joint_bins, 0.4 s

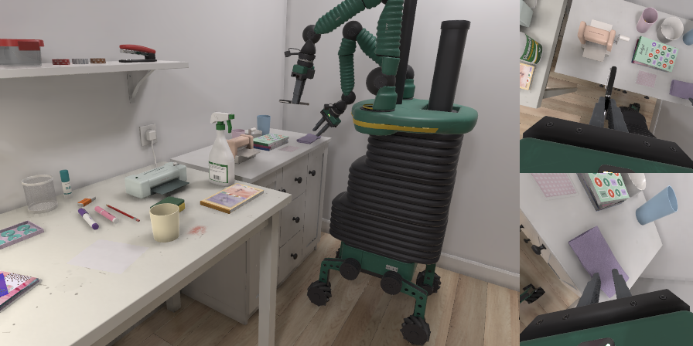R joints -22 46 -9 143 12 -45 -66, 455 -160 799, 63 -6 -78, 73 -28 62, 27. L joints 14 -6 -3 131 4 44 -19, 378 278 1029, 20 1 -98, 0 -100 -1, 10. Torso joints 620. Base. Camera -278 1629 1241, 49 -80 -34, -85 -53 2

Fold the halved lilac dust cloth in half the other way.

145 113 132 107 140 190 147 63 128 128 128 128 128 128 128 1 128 128 128 128
